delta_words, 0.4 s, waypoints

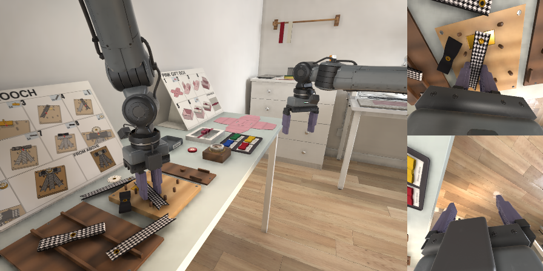R 354 270 796, 0 100 0, 98 0 18, 94. L -134 315 470, 0 100 0, 78 0 62, 26. Base. Camera 344, 0 34 94, 100 1 0

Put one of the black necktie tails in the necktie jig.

L left 1 down 4 close 6 B500500500
